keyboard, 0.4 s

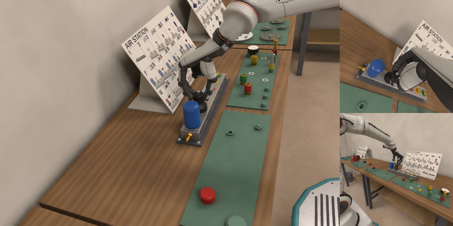R 30 498 778, 0 100 -1, -88 0 48, 27, tips 21 43 176, 34 91 178, 9 92 177, -14 58 81, -31 59 73. Base. Camera 598, -8 58 81, 99 13 0

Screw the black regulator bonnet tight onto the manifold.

> a1 s1 e31 x15 thumb -1 -1 1 index 0 1 0 ring -1 2 -1 little 0 1 -1
